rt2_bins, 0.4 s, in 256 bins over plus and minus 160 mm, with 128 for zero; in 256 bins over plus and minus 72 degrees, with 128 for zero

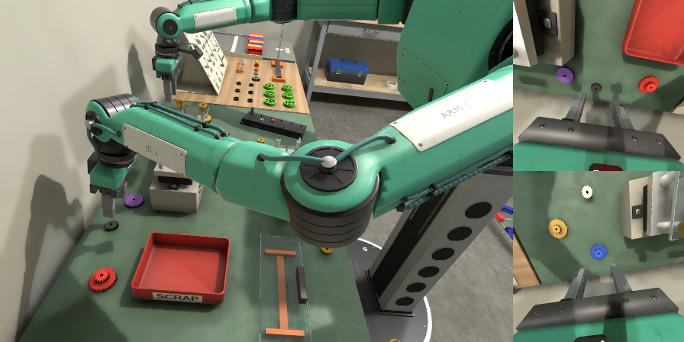R 768 -224 134, 1 0 -100, 0 100 0, 46. L 779 218 89, 20 0 -98, 0 100 0, 47. Base. Camera 519 657 552, -5 -79 -62, -99 -2 10

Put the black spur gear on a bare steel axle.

0 128 128 128 128 128 128 149 139 126 93 128 128 128 145 128 128 128
